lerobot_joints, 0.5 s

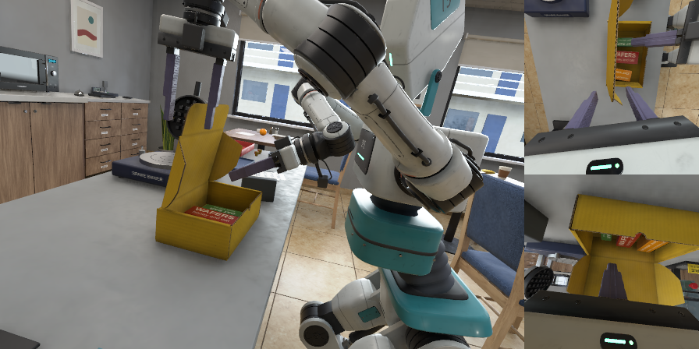R joints 117 -14 -100 105 -120 100 123, 447 109 130, 87 -4 -50, 6 100 2, 0. L joints 125 33 -94 65 111 -111 -48, 520 242 263, 8 -5 -100, -99 -12 -7, 68. Torso joints 205. Base. Camera 286 770 319, 14 -96 -25, -97 -18 14
{"right_j1.pos": 116.9, "right_j2.pos": -14.0, "right_j3.pos": -99.6, "right_j4.pos": 105.0, "right_j5.pos": -120.0, "right_j6.pos": 99.6, "right_j7.pos": 122.9, "right_grip.pos": 0, "left_j1.pos": 125.0, "left_j2.pos": 33.4, "left_j3.pos": -93.9, "left_j4.pos": 65.0, "left_j5.pos": 110.8, "left_j6.pos": -110.7, "left_j7.pos": -47.7, "left_grip.pos": 53, "t1.pos": 204.9, "forward.pos": 0.0, "left.pos": 0.0, "turn_left.pos": 0.0}

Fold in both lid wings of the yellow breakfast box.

{"right_j1.pos": 119.8, "right_j2.pos": 5.3, "right_j3.pos": -90.7, "right_j4.pos": 116.7, "right_j5.pos": -109.8, "right_j6.pos": 93.1, "right_j7.pos": 101.8, "right_grip.pos": 31, "left_j1.pos": 124.0, "left_j2.pos": 50.5, "left_j3.pos": -92.5, "left_j4.pos": 85.6, "left_j5.pos": 109.3, "left_j6.pos": -99.9, "left_j7.pos": -25.8, "left_grip.pos": 45, "t1.pos": 204.8, "forward.pos": 0.0, "left.pos": 0.1, "turn_left.pos": 0.0}
